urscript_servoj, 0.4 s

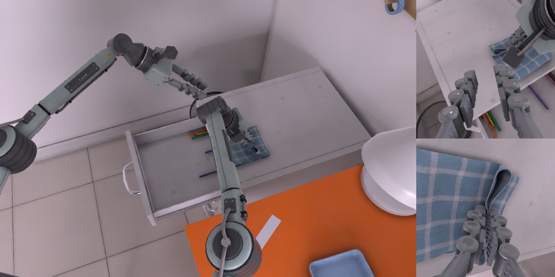R joints 95 -1 -109 36 -102 77 -8, 807 -95 143, 37 -34 -87, 64 -58 50, 2. L joints 94 20 -85 35 -51 67 -58, 817 75 281, 30 -72 -63, -92 -39 1, 24. Torso joints 159. Camera 296 -208 962, 48 24 -85, 43 -90 -1
servoj([1.6521, -0.0166, -1.8966, 0.6242, -1.7795, 1.3505, -0.1377]) # right
rq_move(250) # right
servoj([1.6461, 0.3550, -1.4816, 0.6166, -0.8928, 1.1655, -1.0148]) # left
rq_move(203) # left
set_torso([0.159])

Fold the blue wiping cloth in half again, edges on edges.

servoj([1.6538, 0.0132, -1.8991, 0.6647, -1.7840, 1.3455, -0.1223]) # right
rq_move(255) # right
servoj([1.6466, 0.3569, -1.4817, 0.6204, -0.8932, 1.1644, -1.0133]) # left
